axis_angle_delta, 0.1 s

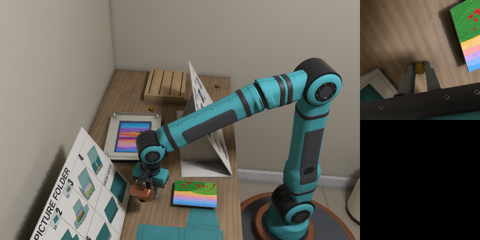R 338 517 15, 1 -1 -100, -85 -53 0, 21. Base. Camera -342 1015 1001, 59 -53 -61, -65 -76 4

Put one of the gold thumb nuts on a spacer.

position: 0.2 -0.1 2.7; rotation: -0.13 0.12 0.98 0.5; gripper: 0.0
base: 0.0 0.0 0.0
